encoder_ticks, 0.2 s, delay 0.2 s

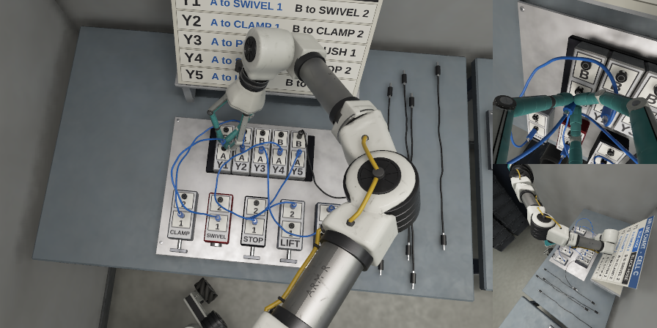R joints 84 81 -111 67 -54 78 -54, 421 -521 88, -6 46 -88, -88 -44 -17, 3, tips 0 -9 198, 5 2 197, -7 6 198. Torso joints 425. Base. Camera 148 -366 1083, 19 -15 -97, -64 -77 -1
3006,2974,783,2808,1433,2935,1433,3,0,-9,198,5,2,197,-7,6,198,425,0,0,2048

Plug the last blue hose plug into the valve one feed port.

3001,3029,791,2878,1432,2859,1571,0,0,-1,195,-4,-2,193,4,-3,193,425,0,0,2048
